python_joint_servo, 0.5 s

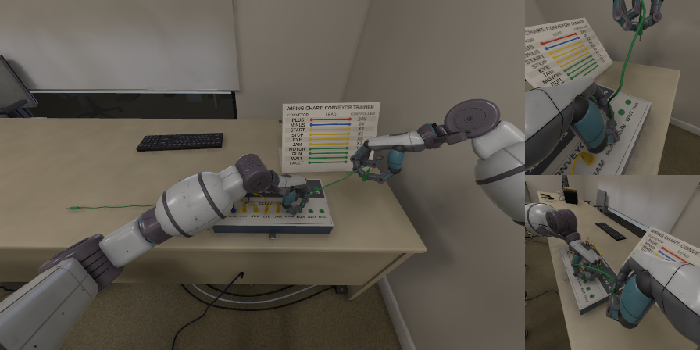R joints 57 61 -18 110 95 -77 -5, 627 -305 214, -24 27 -93, 75 67 0, 0, tips 23 44 133, 27 68 136, 9 55 79. L joints 72 27 -59 109 53 -62 31, 619 -133 71, -23 -31 -92, -76 65 -3, 0, tips 24 -44 133, 27 -69 136, 9 -55 79. Torso joints 415. Base. Head 0 45. Camera 225 0 629, 71 0 -71, 0 -100 0
right.servo_j([0.999, 1.061, -0.323, 1.914, 1.660, -1.338, -0.090])
right.gripper.move(0.000)
right.move_thumb(0.023, 0.044, 0.133)
right.move_index(0.027, 0.068, 0.136)
right.move_middle(0.009, 0.055, 0.079)
left.servo_j([1.254, 0.479, -1.035, 1.911, 0.933, -1.076, 0.546])
left.gripper.move(0.000)
left.move_thumb(0.024, -0.044, 0.133)
left.move_index(0.027, -0.069, 0.136)
left.move_middle(0.009, -0.055, 0.079)
torso.move(0.415)
base.move(0.000, 0.000, 0.000)
head.move(-0.001, 0.787)

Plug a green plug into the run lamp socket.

right.servo_j([1.001, 1.059, -0.324, 1.910, 1.660, -1.340, -0.092])
right.move_thumb(0.028, 0.062, 0.123)
right.move_index(0.032, 0.050, 0.125)
right.move_middle(0.009, 0.055, 0.078)
left.servo_j([1.242, 0.478, -1.039, 1.897, 0.926, -1.060, 0.534])
left.move_thumb(0.027, -0.062, 0.124)
left.move_index(0.032, -0.051, 0.125)
